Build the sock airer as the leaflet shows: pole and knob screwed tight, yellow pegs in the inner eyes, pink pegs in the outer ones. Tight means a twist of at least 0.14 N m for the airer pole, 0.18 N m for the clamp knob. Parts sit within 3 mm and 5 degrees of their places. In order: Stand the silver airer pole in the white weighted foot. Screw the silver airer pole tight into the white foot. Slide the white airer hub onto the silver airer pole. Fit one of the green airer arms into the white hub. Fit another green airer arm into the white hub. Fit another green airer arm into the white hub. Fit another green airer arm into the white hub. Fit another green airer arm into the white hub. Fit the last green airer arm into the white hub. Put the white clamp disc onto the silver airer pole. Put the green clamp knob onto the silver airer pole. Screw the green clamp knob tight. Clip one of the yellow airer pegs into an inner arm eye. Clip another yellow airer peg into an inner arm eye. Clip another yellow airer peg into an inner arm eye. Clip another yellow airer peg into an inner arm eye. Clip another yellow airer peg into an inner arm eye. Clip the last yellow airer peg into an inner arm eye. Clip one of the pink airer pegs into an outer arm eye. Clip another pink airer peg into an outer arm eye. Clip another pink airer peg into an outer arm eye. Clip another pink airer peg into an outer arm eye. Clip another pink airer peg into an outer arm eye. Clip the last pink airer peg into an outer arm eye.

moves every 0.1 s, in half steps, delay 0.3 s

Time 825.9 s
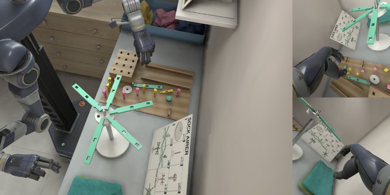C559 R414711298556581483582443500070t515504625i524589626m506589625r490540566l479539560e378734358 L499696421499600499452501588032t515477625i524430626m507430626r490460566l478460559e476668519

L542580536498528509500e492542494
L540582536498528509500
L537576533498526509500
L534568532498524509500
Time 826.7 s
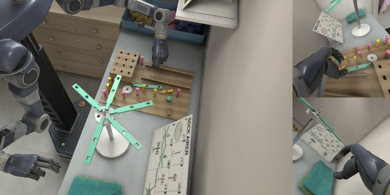C559 R414711298556581483582443500070t515504625i524589626m506589625r490540566l479539560e378734358 L516727440485599499492500600032t515477625i524430626m507430626r490460566l478460559e470688519

hold
hold
hold
hold
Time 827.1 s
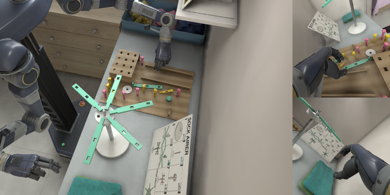C559 R414711298556581483582443500070t515504625i524589626m506589625r490540566l479539560e379734358 L518733442482598499499501600032t515477625i524430626m507430626r490460566l478460559e471689516

hold
L498504499
hold
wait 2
Lt500501500i500498500m500501499
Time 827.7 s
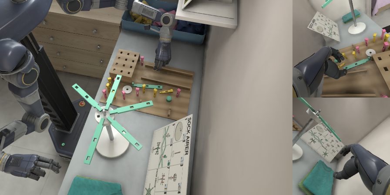C559 R414711298556581483582443500070t515504625i524589626m506589625r490540566l479539560e379734358 L518733442482598499500501600032t515477625i524430626m507430626r490460566l478460559e471689516

Lt500508501i499490502m499509494
Lt500521501i497477501m498522478
Lt500529500i495471499m499522463
Lt500527497i495476496m503515460
Li494487497m502505473
Lm500502490
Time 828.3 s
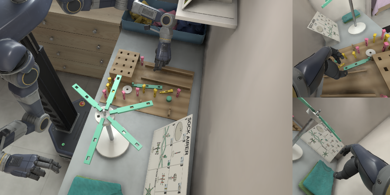C559 R414711298556581483582443500070t515504625i524589626m506589625r490540566l479539560e379734358 L518733442482598499500501600040t515485626i523418628m504442617r490460566l478460559e471689516

Lm500500495
hold
hold
hold
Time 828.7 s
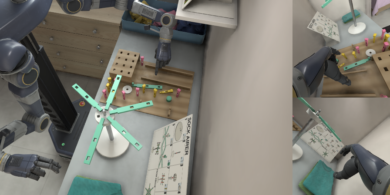C559 R414711298556581483582443500070t515504625i524589626m506589625r490540566l479539560e379734358 L518733442482598499500501600070t515511623i516395624m507457577r490460566l478460559e471689516

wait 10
L498528494500502506500t500489502i499512502
L499554488502506514500t500483502i499518502
L497566484503508516500t500485501
L496568485501508516500t500490500i500511500
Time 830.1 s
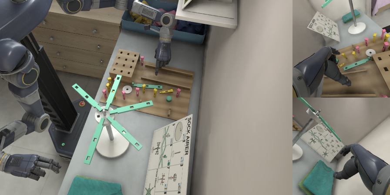C559 R414711298556581483582443500070t515504625i524589626m506589625r490540566l479539560e379734358 L518733442482598499500501600072t515512623i515395624m506456574r490460566l478460559e471689516

L496566485501506516500t500491500i501510500
L496560485502506514500t500488500i501510500e518510453
L497538490500504508500t500490500i500511500
Lt500491500i500512500
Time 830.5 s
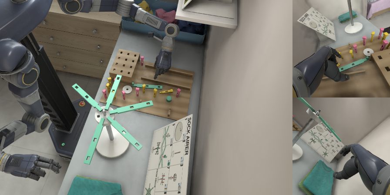C559 R414711298556581483582443500070t515504625i524589626m506589625r490540566l479539560e379734358 L518746439471596501505500600045t515495625i514413626m506456574r490460566l478460559e474694507

Lt500491500i500506500
Lt500501499
Lt501494498i501509498m500500499r500500499l501500499
Lt500497500i500502500m500500501r500500501l501501500
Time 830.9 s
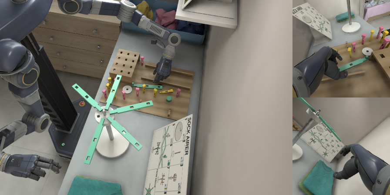C559 R414711298556581483582443500070t515504625i524589626m506589625r490540566l479539560e379734358 L517754436464593503508500600026t515483625i515427626m506456574r490460566l478460559e477696501

Lt500493500i500506499m499500500r500499500
Lt501487498i501512497m500500497r500499498l500500498
Lt500499500i500501500m499500500r500499500l500500501
L496508501i499494501m500500501r500500501l500500501
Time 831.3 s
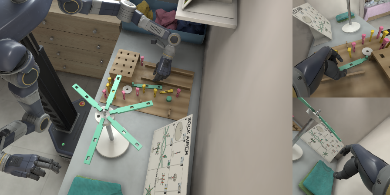C559 R414711298556581483582443500070t515504625i524589626m506589625r490540566l479539560e379734358 L517754437464593503508500600016t515477624i516435625m507456574r490460565l479461559e477696501

L494514500
L493520496
L490524493
L489528491502502499500
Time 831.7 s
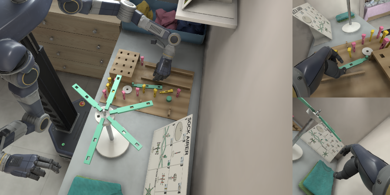C559 R414711298556581483582443500070t515504625i524589626m506589625r490540566l479539560e379734358 L517755437464593503508500600011t515472624i516437625m506456573r490459566l479461559e477696501

L486530489
L486528489
L487528491
L488528493
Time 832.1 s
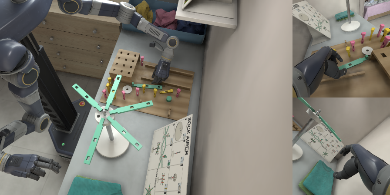C559 R414711298556581483582443500070t515504625i524589626m506589625r490540566l479539560e379734358 L515759435464593503508500600015t515474624i515432625m506456574r490459566l479461560e476698500

L488528495
L491522498
L492516500e497502503
L494510502
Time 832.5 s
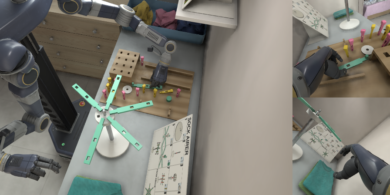C559 R414711298556581483582443500070t515504625i524589626m506589625r490540566l479539560e379734358 L512765433464593504509499600015t515475624i515432625m506456574r490459566l479461560e475701498

hold
hold
L498504501
L498508501
